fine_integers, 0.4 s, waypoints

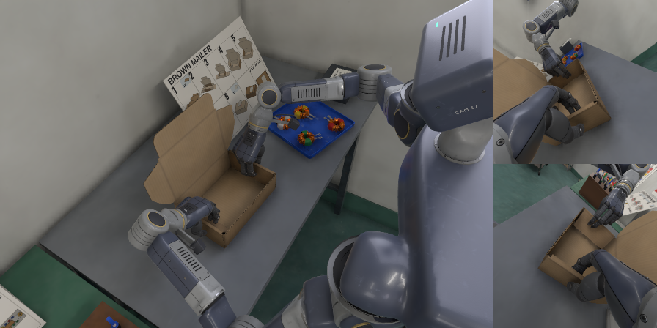R 481 -164 43, 1 -5 -100, 13 99 -5, 3, tips 16 38 124, 24 57 124, 9 57 123, -10 44 55, -23 41 51. L 496 73 58, -1 -20 -98, 7 98 -20, 26, tips 15 -26 124, 24 -68 125, 6 -67 126, -10 -40 66, -22 -39 59. Base. Camera 105 477 922, 35 -56 -75, -88 -47 -6
48135,-16370,4291,2043,31241,-742,336,1649,3849,12376,2357,5699,12373,899,5671,12263,-1033,4370,5508,-2254,4142,5093,49615,7320,5817,-1135,-31169,3092,2620,1520,-2615,12402,2393,-6751,12520,634,-6720,12550,-990,-4028,6576,-2152,-3900,5946,0,0,0

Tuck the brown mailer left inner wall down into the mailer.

48036,-16333,3884,2376,31379,-721,0,2312,7538,10358,2116,4464,11853,450,3972,11261,-1064,4341,5623,-2115,4060,5117,49872,7257,3865,-1009,-31361,583,2489,1536,-2590,12439,2341,-6773,12548,634,-6420,12550,-994,-4031,6596,-2117,-3912,5924,7,7,6
